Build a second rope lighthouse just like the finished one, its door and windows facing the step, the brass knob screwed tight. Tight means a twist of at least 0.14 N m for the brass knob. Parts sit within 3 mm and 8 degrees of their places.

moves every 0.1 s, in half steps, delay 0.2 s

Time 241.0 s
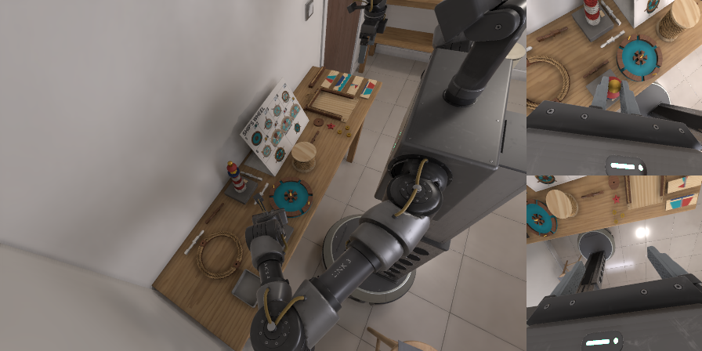C557 R578654479500600500547500588110e635579505 L477718348487582556598501521021e494639251

L507506495
L504506495
L502506491
hold
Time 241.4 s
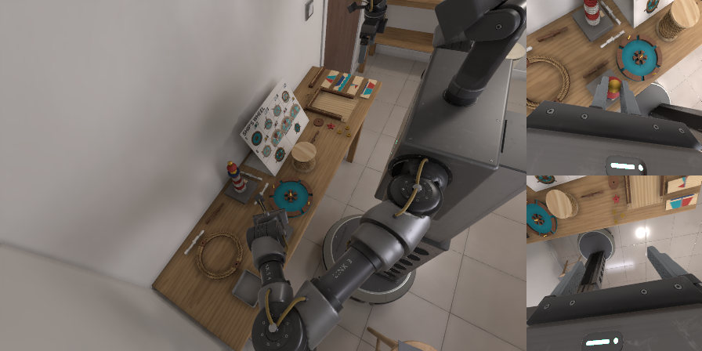C557 R578654479500600500547500588110e635579505 L478718347487582556598501521021e494639250

L500506490
L497506487
L497506487498500499500
L497508487
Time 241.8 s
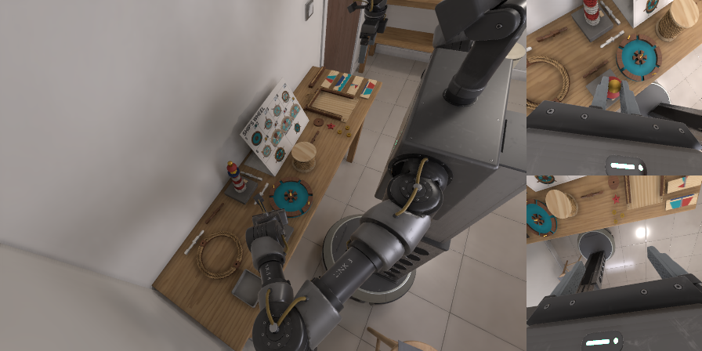C557 R578654480500600500547500588110e635579505 L477718347488582556598500521021e494639250

L498508490
L498508490
L498506493
L498506493
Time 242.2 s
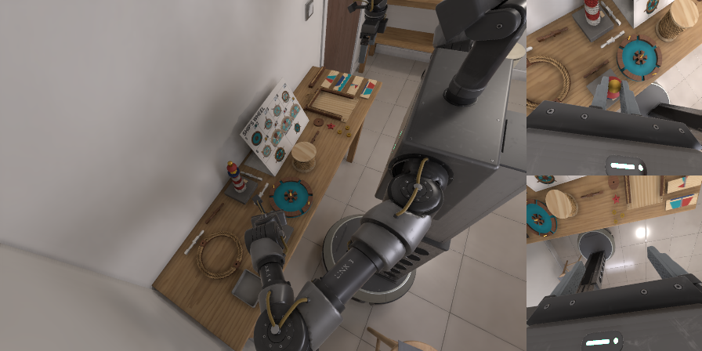C557 R578654479500600500547500588110e635579505 L477718347488581557598500521021e495639249

L497506495
L495506496
L494506498
L493506499
L490506500
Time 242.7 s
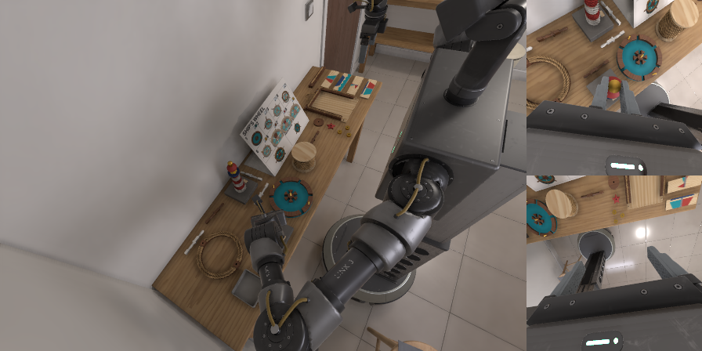C557 R578654479500600500547500588110e635579505 L477718347488582557598500521021e495639250

L489506501
L487506503
hold
L492506501
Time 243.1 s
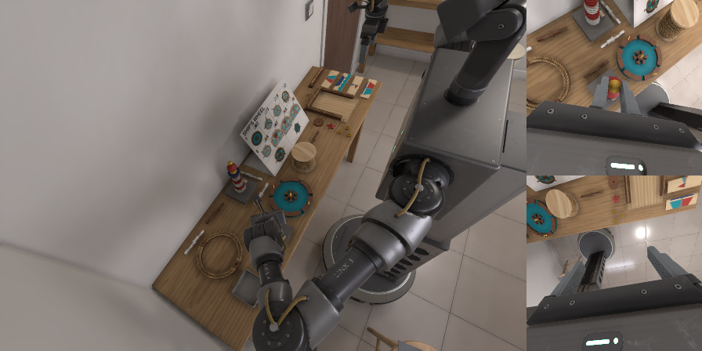C557 R578654479500600500547500588110e635579505 L476718347489582556598499521021e494639251

L492506501
hold
L494506501
hold
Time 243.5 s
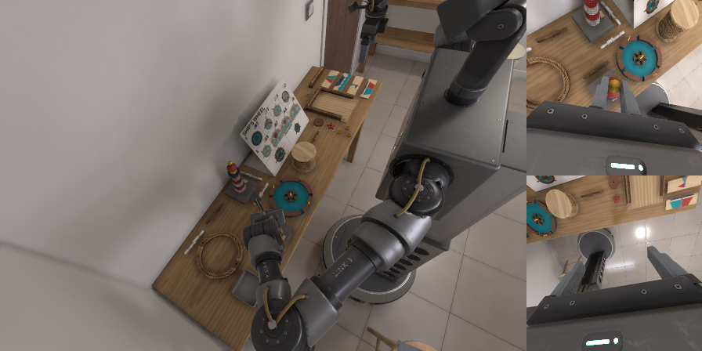C557 R578654479500600500547500588110e635579505 L476718348489582556598499521021e493639251

L496504499
L497504500
L499506502
L500504500
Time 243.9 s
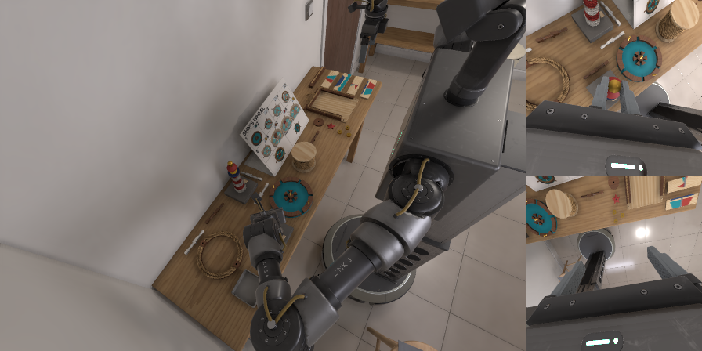C557 R578654479500600500547500588110e635579505 L476718348489582556598500521021e493639252

L502504501
L499504504
L496506505
L497506503
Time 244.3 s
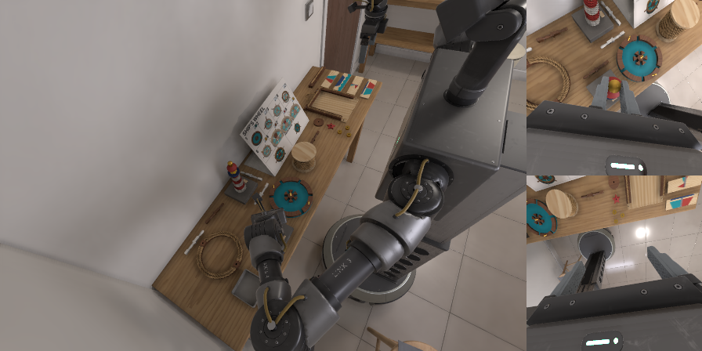C557 R578654479500600500547500588110e635579505 L476718348488582556598500521021e493639251

L499506502
hold
L497504500
hold
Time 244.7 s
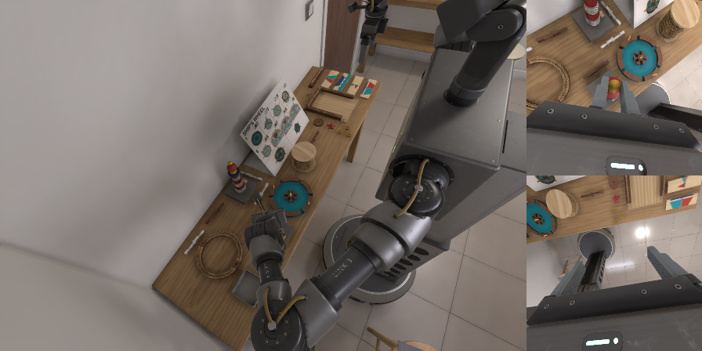C557 R578654479500600500547500588110e635579505 L477718348488582556598500521021e493639251

L498504499
hold
L499506502
hold
L500504503
hold
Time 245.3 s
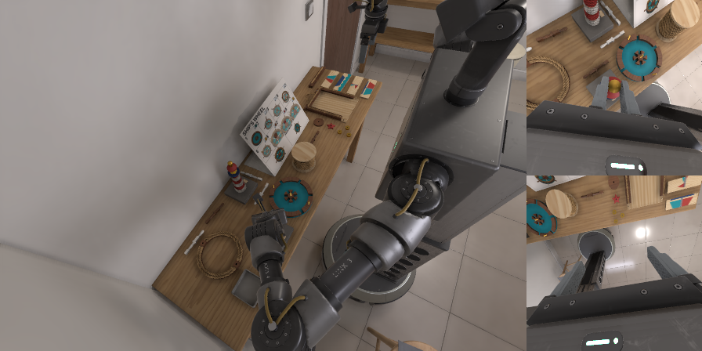C557 R578654479500600500547500588110e635579505 L477718348488582556598500521021e493640251

L497506503
L499506502
hold
L499504502
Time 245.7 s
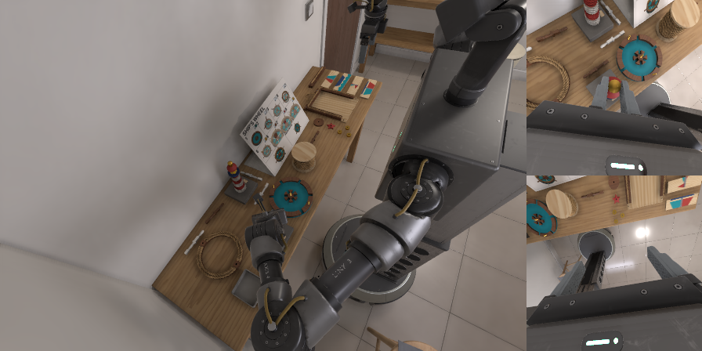C557 R578654479500600500547500588110e635579505 L477718348488582556598500521021e493640251

L497504500
hold
hold
hold
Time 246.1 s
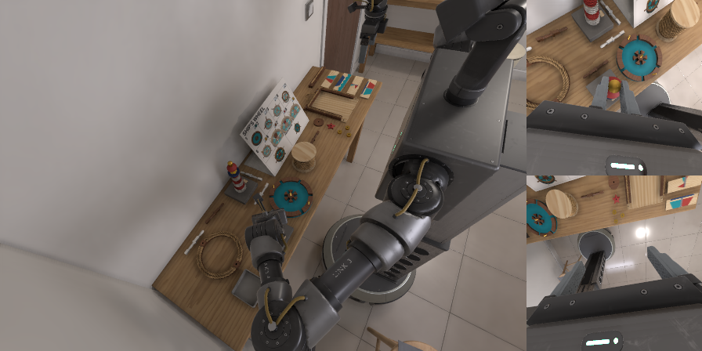C557 R578654479500600500547500588110e635579505 L477718348488582556598500521021e493640251

hold
L497506500
L496506502
hold
L499506502
L499504502
hold
L498506499
hold
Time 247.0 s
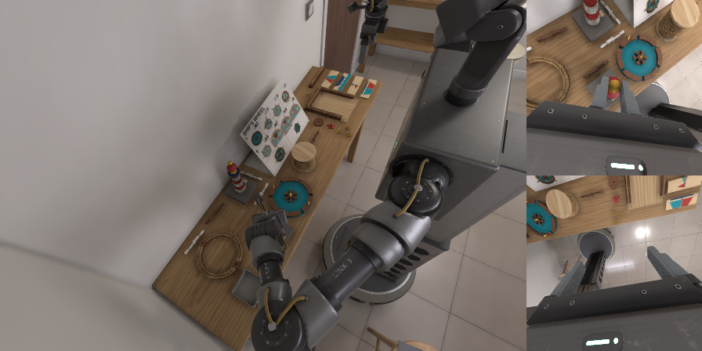C557 R578654479500600500547500588110e635579505 L477718348488582556598500521021e493640251

L497504497
L496504499
hold
L494506501
hold
